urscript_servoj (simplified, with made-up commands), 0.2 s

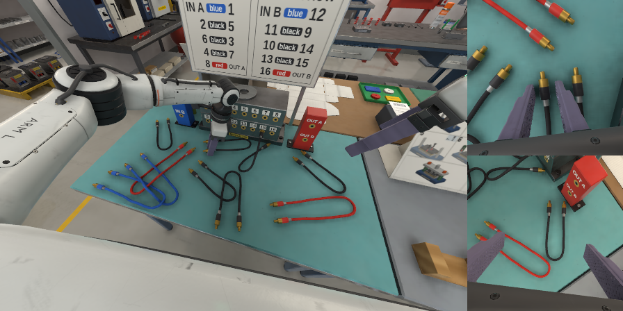R joints 101 67 -77 115 100 -88 9, 446 -253 1106, 26 23 -94, 67 -75 0, 128. L joints 88 15 -109 63 89 -87 155, 541 182 866, -8 29 -95, 96 29 1, 33. Torso joints 397. Base. Head 10 52. Camera 144 13 1359, 61 11 -79, 17 -98 0
right: servoj([1.7549, 1.1725, -1.3511, 2.0143, 1.7539, -1.5421, 0.1503])
right: rq_move(0)
left: servoj([1.5353, 0.2653, -1.9019, 1.1043, 1.5616, -1.5229, 2.7138])
left: rq_move(189)
set_torso([0.397])
set_base([0.000, 0.000, 0.0000])
set_head([0.1757, 0.9059])

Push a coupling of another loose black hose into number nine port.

left: rq_move(255)
set_head([0.1751, 0.9046])
